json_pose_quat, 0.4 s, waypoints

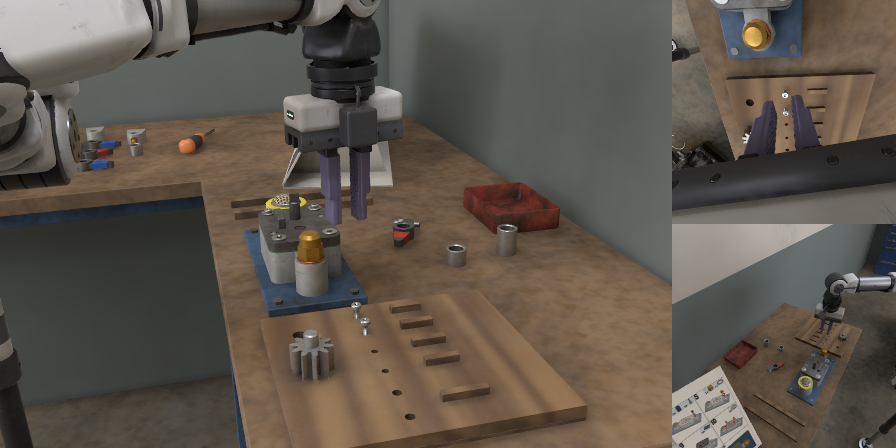R 568 -143 130, 0 -1 -100, 98 18 0, 18. Base. Camera 400 -822 383, 21 91 -36, 97 -24 -3
{"arm": {"position": [0.568, -0.143, 0.130], "rotation": [0.002, 0.641, 0.767, -0.003], "gripper": 0.018}, "base": [0.000, 0.000, 0.000]}

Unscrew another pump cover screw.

{"arm": {"position": [0.570, -0.090, 0.133], "rotation": [-0.002, 0.895, 0.446, 0.000]}}
